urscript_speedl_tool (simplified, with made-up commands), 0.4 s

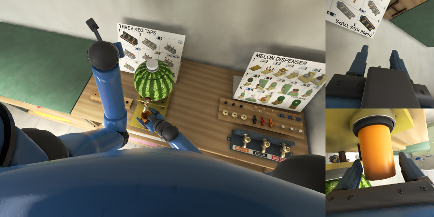R -100 768 302, -61 51 61, -71 0 -71, 78. L -203 447 454, -20 64 74, -96 3 -28, 50. Base. Camera 864, 0 91 41, 100 0 0

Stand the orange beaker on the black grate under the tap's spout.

right: speedl(in_tool([0.033, 0.002, -0.085, 0.00, 0.00, 0.00]), a=5)
right: rq_move(42)
left: speedl(in_tool([0.000, 0.000, 0.000, 0.00, 0.00, 0.00]), a=5)
left: rq_move(120)
set_base([0.000, 0.000, 0.000])
